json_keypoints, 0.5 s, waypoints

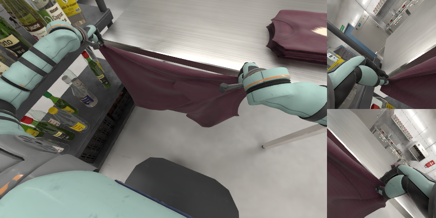R 529 -82 62, 24 0 -97, 97 0 24, 0, tips 13 37 102, 17 49 105, 5 48 105. L 559 525 69, 33 10 -94, -89 -29 -34, 0, tips 12 -33 106, 18 -43 106, 3 -39 106. Base. Head 22 52. Camera 167 30 454, 39 23 -89, 37 -93 -8
{"right": {"points": [499.4, -81.3, 178.1, 519.0, -81.7, 59.3, 538.4, -81.7, 64.2], "thumb": [13.4, 37.4, 102.1], "index": [16.9, 48.7, 105.0], "middle": [5.1, 48.2, 104.7]}, "left": {"points": [519.9, 512.2, 181.4, 550.0, 521.8, 65.2, 567.9, 527.5, 72.0], "thumb": [12.3, -33.3, 105.8], "index": [18.1, -42.7, 105.7], "middle": [3.1, -39.3, 106.0]}, "base": [0.0, 0.0, 0.000], "head": [0.384, 0.909]}

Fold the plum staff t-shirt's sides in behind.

{"right": {"points": [498.6, -81.5, 177.9, 519.7, -82.1, 59.4, 539.0, -82.1, 64.5], "thumb": [17.3, 63.4, 86.4], "index": [16.6, 26.8, 93.6], "middle": [4.4, 37.3, 99.0]}, "left": {"points": [518.2, 510.8, 181.3, 549.6, 521.3, 65.5, 567.7, 527.2, 72.7], "thumb": [17.9, -72.3, 83.0], "index": [14.8, -16.9, 90.6], "middle": [4.9, -26.2, 97.5]}, "base": [-0.8, -0.1, 0.000]}
